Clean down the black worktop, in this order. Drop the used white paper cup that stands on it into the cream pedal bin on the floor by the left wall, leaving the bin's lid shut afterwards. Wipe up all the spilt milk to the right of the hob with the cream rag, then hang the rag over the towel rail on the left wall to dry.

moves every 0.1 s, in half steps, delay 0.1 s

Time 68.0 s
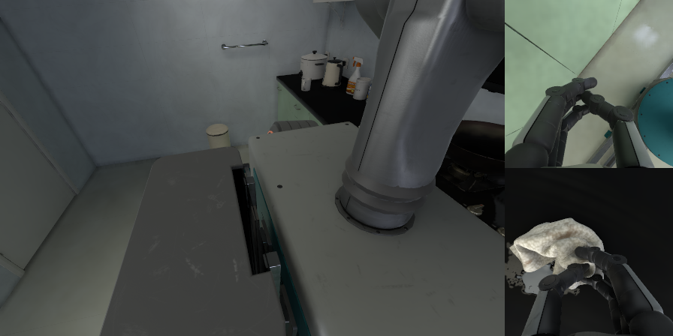C538 R722649207546586520553491416000t500493644i523490641m500511648r477491640e615600169 L614714343543587475432513428000t500497640i523503644m500488649r477503644e511650385

R481510599 Lt500500501i500498501m500513495
R481510599 Lt500498499i500499501m500514494r500499501
R481510599 Lt500495498i500501500m500515494r500501500
R480510599 Lt500498499i500499500m500514494r500499500
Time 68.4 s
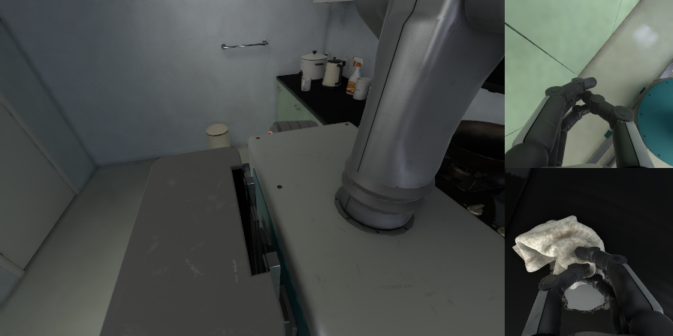C538 R718649228546586520553491416000t500493644i523490641m500511648r477492640e618602175 L614714343543587475432513428000t500498641i523502644m500488650r477502644e511650385

R480510599 Lt500500501m500513495r500498500
R478510596 Li500498501r500498501
R468510571 Lt500496498i500501500m500515494r500501500
R455510540 Lt500498499i500500501m500513494r500500501
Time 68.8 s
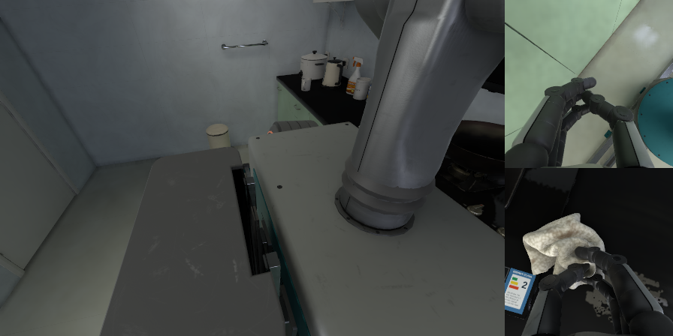C538 R714649248546586520553491416000t500493644i523490641m500511648r477492640e622604183 L614714343543587475432513428000t500498641i523501644m500488650r477501644e511650385

R447510512 Lt500502501i500498501m500511496r500498501
R442510495e475514468
R444510485e470512463
R449508475e472506459 Lt500499500i500501500m500512495r500501500
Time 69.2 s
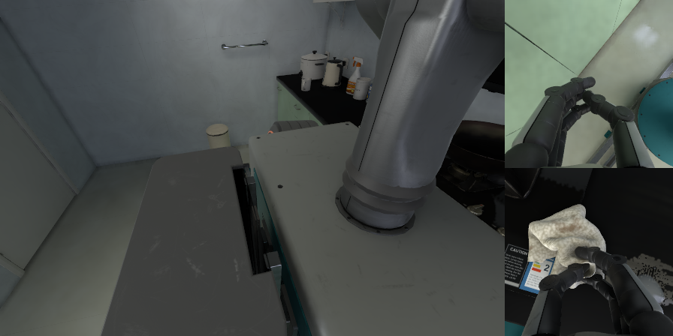C538 R702649250547586520553491416000t500493644i523490641m500511648r477492640e619606179 L614714343543587475432513428000t500499642i523500645m500489650r477500645e511650385

R473508449 Lt500497499i500502499m500512494r500502499
R498508423
R514508408 Lt500501501i500499500m500510496r500499500
R520506403 Lt500498500i500500499m500512495r500500499
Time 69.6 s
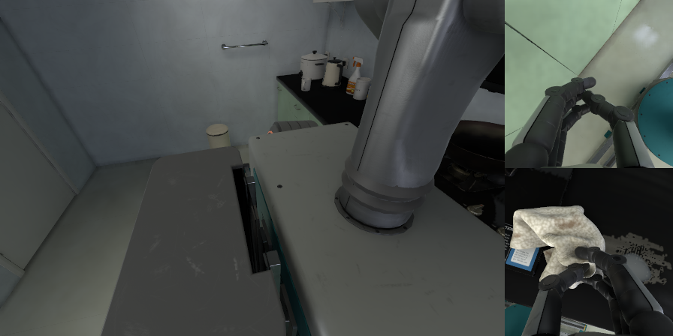C538 R698649238546586520553491416000t500493644i523490641m500511648r477492640e612605169 L614714343543587475432513428000t500499641i523501645m500489650r477501645e511650385

R520506403 Lt500497499m500513495r500501500
R520506401 Lt500496498i500502499m500514494r500502499
R520506401
R522506404 Lt500498499i500501500m500513494r500501500
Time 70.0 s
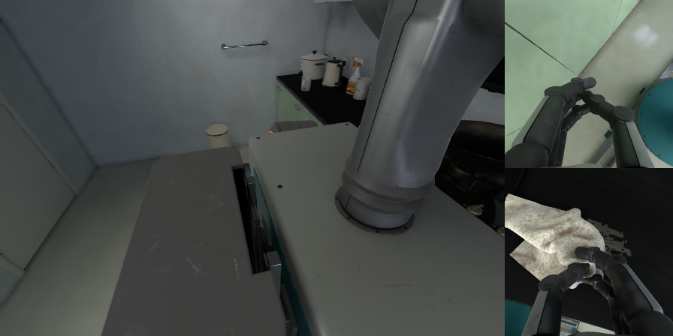C538 R702649216546586520553491416000t500493644i523490641m500511648r477492640e606601160 L614714343543587474432513428000t500498641i523501644m500489650r477502644e511650385

R525506411 Lt500497498m500514494
R530506424 Lt500497499
R541506459 Lt500498499i500499500m500513494r500499500
R553508494
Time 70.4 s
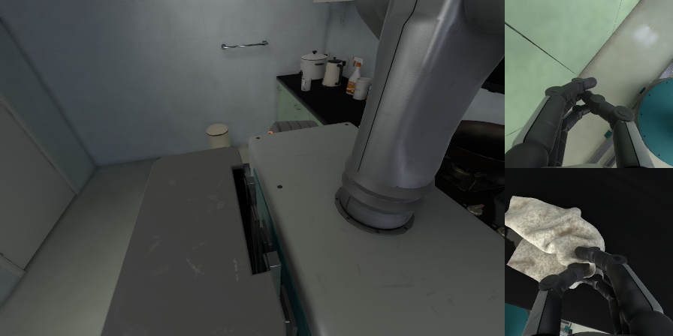C538 R708649199546586520553491416000t500493644i523490641m500511648r477492640e604598156 L614714343543587475432513428000t500498641i523502644m500489650r477502644e511650385

R550506521
R537506540 Lt500494497i500502499m500515493r500502499
R514506564 Lt500491495i500504498m500517492r500504498
R494506587
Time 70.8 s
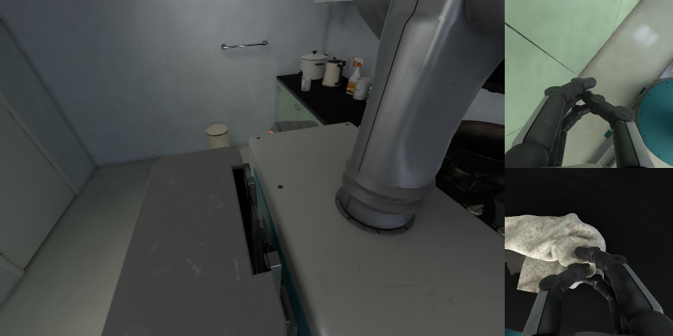C538 R717649207546587520553491416000t500493644i523490641m500511648r477492640e612600165 L614714343543587475432513428000t500497641i523503643m500489649r477503644e511650385

R484506598 Lt500494497i500501500m500516493r500501499
R481506601 Lt500496498i500499501m500515494r500499501
R479506601e517518537
R480506599 Lt500497499i500499501r500498501
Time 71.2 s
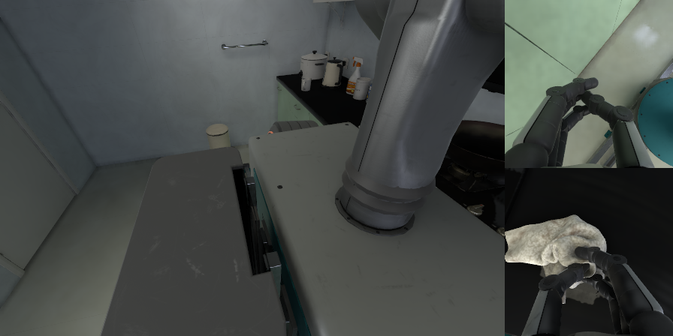C538 R713649228546586520553491416000t500493644i523490641m500511648r477492640e616602172 L614714343543587475432513428000t500497640i523504643m500488650r477503643e511650385

R480506599 Lt500499500i500498501m500513494r500498501
R478506596 Lt500500501i500497501m500513495r500498501
R472506577 Lm500512495r500498501
R467506554t500521487 Lt500501500i500498501
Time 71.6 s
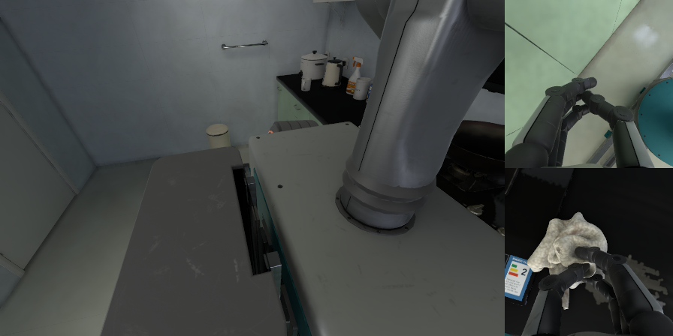C538 R709649245546586520553491416000t500493644i523490641m500511648r477492640e619604178 L614714343543587475432513428000t500498641i523502644m500488650r477502644e511650385

R475506530 Lt500501501i500498501r500498501
R490506511 Lt500499500i500499500r500499500
Lt500496498i500502499m500514494r500501499
Li500502499
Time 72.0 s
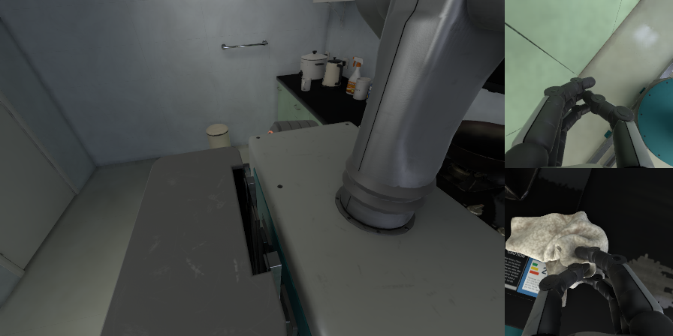C538 R705649250547586520553491416000t500493644i523490641m500511648r477492640e620605180 L614714343543587475432513428000t500499642i523500645m500489650r477500645e511650385

Lt500495497i500502499r500502499
Lt500494497i500503499m500516493r500503499
Lt500494497
R494506492
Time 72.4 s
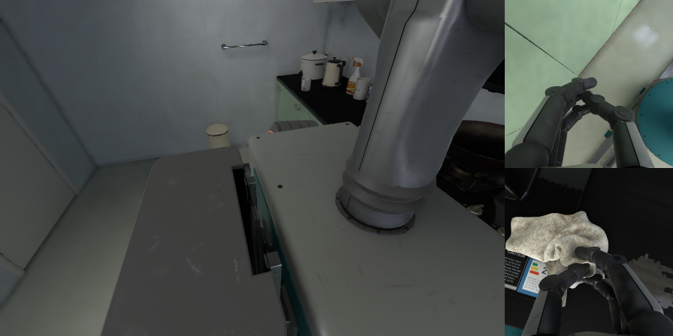C538 R705649250546586520553491416000t500493644i523490641m500511648r477492640e620605180 L614714343543587475432513428000t500498641i523503644m500489650r477503643e511650385

R487506470 Lt500498499i500498501m500513494r500498501
R487506443 Lt500499500i500497501r500497501
R502506418 Lm500513495
R515506406 Lt500495498i500501500m500515494r500501500
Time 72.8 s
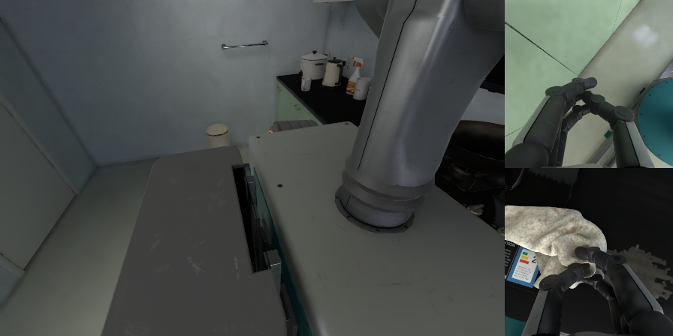C538 R704649239546586520553491416000t500493644i523490641m500511648r477492640e615604172 L614714343543587475432513428000t500498641i523501644m500489649r477502644e511650385

R520506403 Lt500494497i500502499m500516493r500502499
R520506403 Lt500495497m500515493
R520506401 Lt500499500i500498501m500512495r500498501
R520506401 Lt500498499i500499501m500514494r500499501
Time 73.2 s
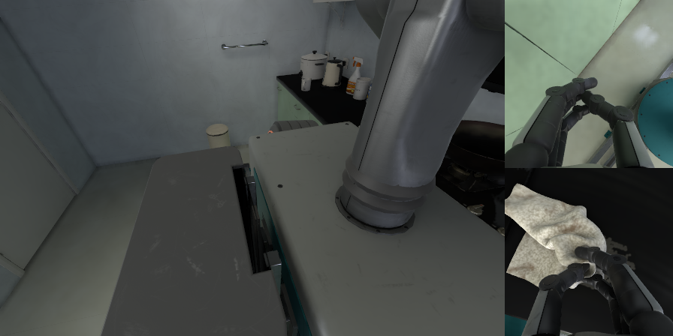C538 R707649221546586520553491416000t500493644i523490641m500511648r477492640e611601165 L614714343543587474432513428000t500497641i523503643m500489650r477503643e511650385

R520506401 Lt500497498
R520504401e487498483 Lt500498499m500513494r500499500
R522502404e488498485 Lt500499500i500499500m500513495r500499500
R521488406 Lt500496498i500501499m500514494r500501499
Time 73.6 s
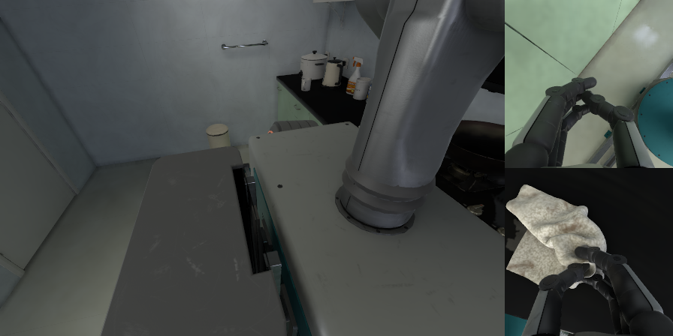C538 R711649200546587520554492416000t500493644i523490641m500511648r477492640e607599159 L614714343543587475432513428000t500498641i523502645m500489649r477502644e511650385

R522462410 Lt500495498m500515494r500502499
R521434425 Lt500494497i500502499m500515493
R517412444 Lt500494497m500516493
R510400463 Lt500496498i500501500m500515494
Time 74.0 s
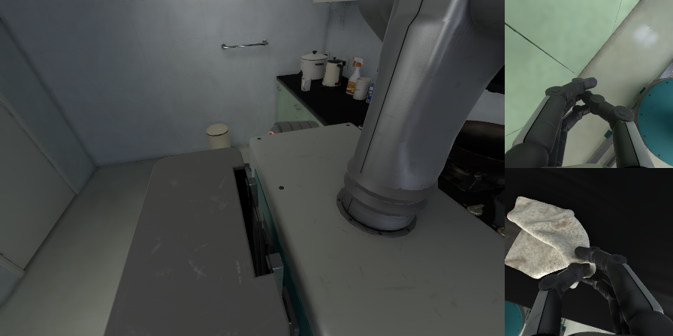C538 R715639182546587520553492416000t500493644i523490641m500511648r477492640e607594157 L614714343543587475432513428000t500497641i523503644m500489649r477503643e511650385

R505394479 Lt500497498i500499500m500514494r500499500
R504402487 Lt500498499
R503424492 Lt500497499
R501452496 Lt500491495i500503499m500517492r500503499
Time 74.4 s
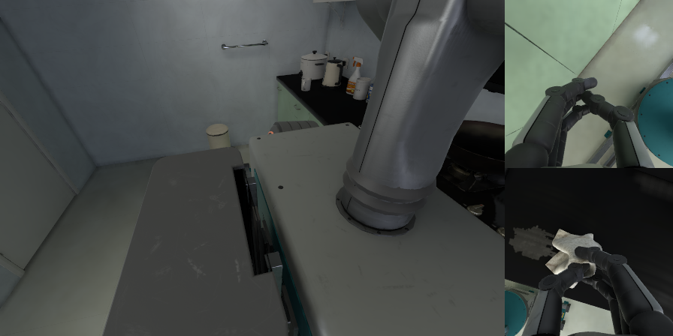C538 R717615177546586520553491416000t500493644i523490641m500511648r477492641e609584155 L614714343543587475432513428000t500498641i523502644m500489650r477502643e511650385

R501478498 Lm500518492
Lt500493497i500502500m500516493r500502500
Lt500498499i500498501m500514494r500498501
R499502502 Lt500501501i500495502m500512495r500496502
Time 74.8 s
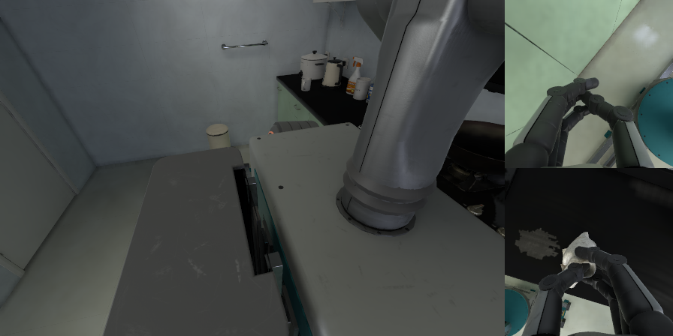C538 R717612177546587520553491416000t500493644i523490641m500511648r477492641e610582155 L614714343543587475432513428000t500497640i523505643m500488650r477505643e511650385

Lt500504502i500494502m500511496r500494502
Lt500498500i500498501m500513495r500498501
Lt500494497i500502499m500515493r500502499
Lt500492496i500504498m500516493r500504498
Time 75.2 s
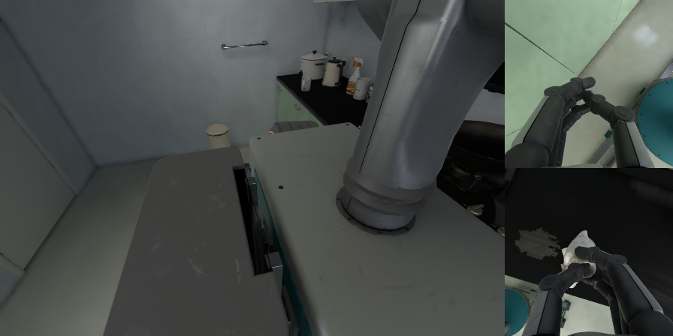C538 R717612177546587520553491416000t500493644i523490641m500511648r477492641e610583155 L614714343543587475432513428000t500498641i523501645m500489650r477501644e511650385

Lt500497499i500501500m500513495r500501500
Lt500498499m500513494
Lt500499500i500498501m500513495r500498501
Lt500503501i500497501m500511495r500497501
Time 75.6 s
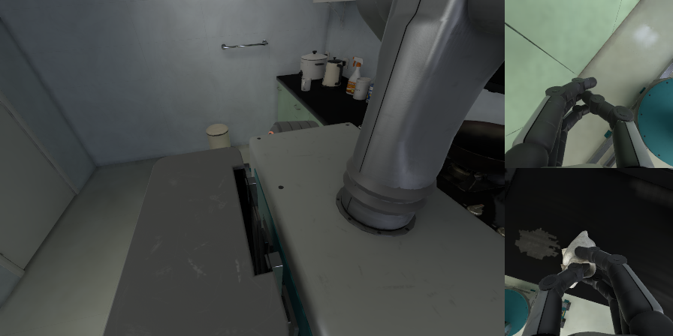C538 R717612177546587520553491416000t500493644i523490641m500511648r477492641e610583155 L614714343543587475432513428000t500498641i523502644m500489650r477502644e511650385

Lt500502501
Lt500498499i500501500m500513495r500500499
Lt500490494i500505497m500517492r500505497
Lt500489494i500506497r500506497
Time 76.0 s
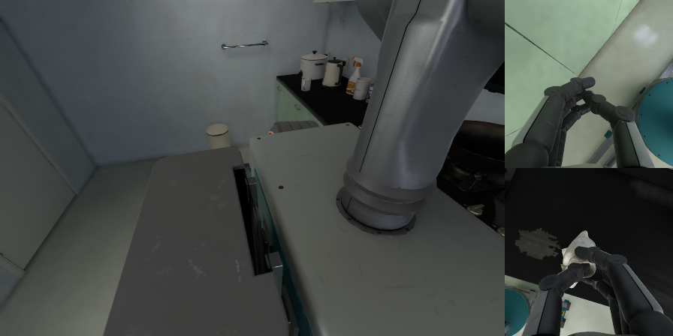C538 R717612177546587520553491416000t500493644i523490641m500511648r477492641e610583155 L614714343543587475432513428000t500499641i523500645m500489649r477501644e511650385

hold
Lt500491495m500518492
Lt500495498i500499501m500516493r500499501
Lt500497499i500497502m500515494r500497502
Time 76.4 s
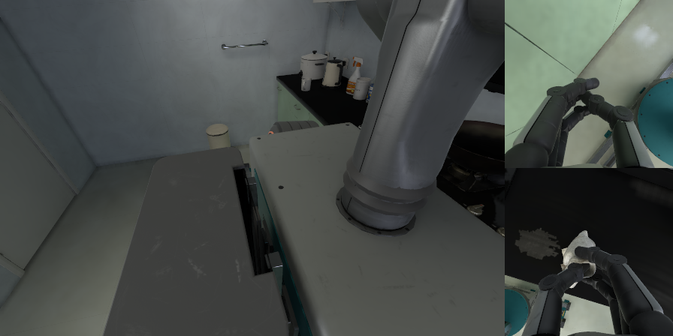C538 R717612177546587520553491416000t500493644i523490641m500511648r477492641e610583155 L614714343543587475432513428000t500497640i523505642m500489650r477506642e511650385

Lt500498499m500514494r500496502
Lt500501501i500496502m500512495r500496502
hold
Lt500499500i500499501m500513495
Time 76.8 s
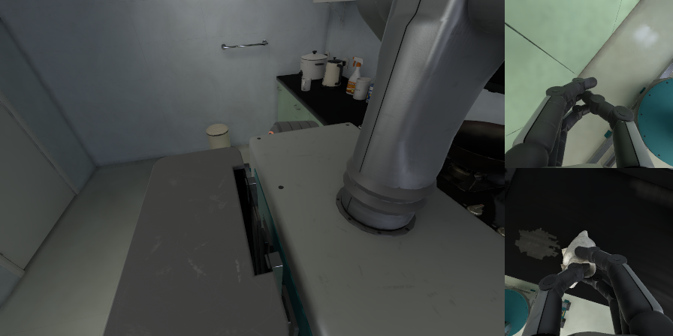C538 R717612177546587520553491416000t500493644i523490641m500511648r477492641e610583155 L614714343543587475432513428000t500498641i523501645m500489650r477501644e511650385

Lt500498499i500500499r500500499
Lt500499500i500500499m500512495r500499500
Lt500498499r500500501
Lt500493496i500502499m500515493r500503499
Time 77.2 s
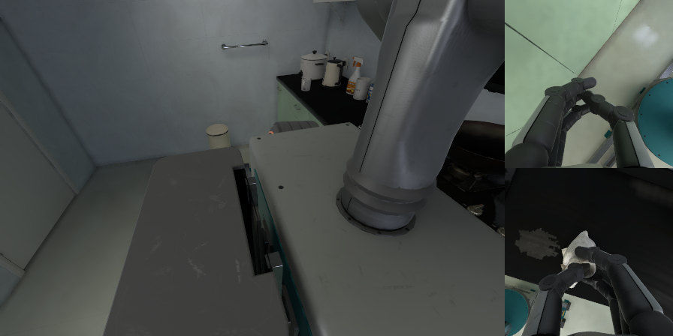C538 R717612177546587520553491416000t500493644i523490641m500511648r477492641e610583155 L614714343543587475432513428000t500498641i523501644m500489650r477501644e511650385

R500498500
R495476503 Lt500496498i500501500m500514494r500502499
R488450504 Lt500495498i500501500m500515494
R480426515
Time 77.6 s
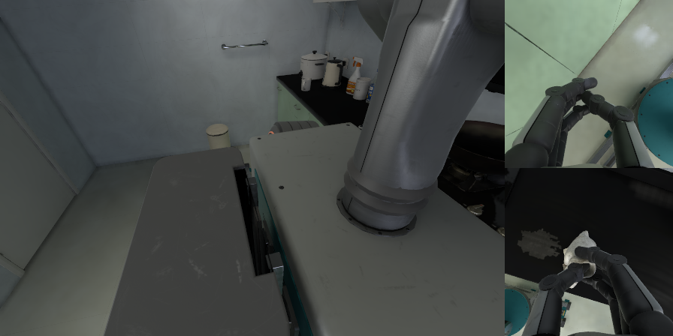C538 R715607177546587520553491416000t500493644i523490641m500511648r477492641e610581155 L614714343543587475432513428000t500498641i523503644m500489650r477503644e511650385

R471412528 Lt500497499i500499500m500514494r500499500
R466414544501498498500 Lt500500501i500498501m500512495r500498501
R464422556504496493500 Lt500501500i500497501r500497501
R462428563508496490500 Lt500499500i500498501r500498501
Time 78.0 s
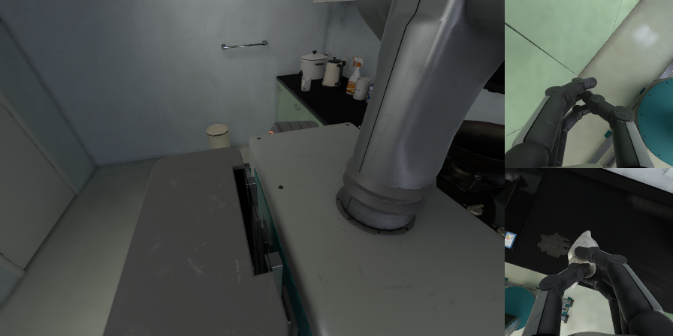C538 R710590185548586521554490416000t500493644i523490641m500511648r477492641e609576153 L614714343543587475432513428000t500498641i523502644m500489650r477502644e511650385

R461430565506496489500
R462432570506494489500 Lt500494497i500503499m500515493r500503499
R461434573507494492500 Lt500495498i500502499m500514494r500502499
R461434573507494492500 Lt500498499i500501500m500513494r500501500
